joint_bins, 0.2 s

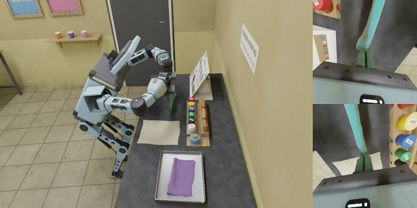R joints 128 25 -79 91 91 -102 -24, 553 -106 139, 8 -1 -100, 100 -1 8, 3. L joints 144 25 -100 91 -76 86 -26, 553 102 140, 8 0 -100, -100 0 -8, 3. Torso joints 308. Base. Camera 707 -1500 1112, -14 80 -58, 99 12 -9

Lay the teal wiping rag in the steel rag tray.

135 123 127 112 129 127 117 1 131 123 131 111 130 134 118 3 128 128 128 128
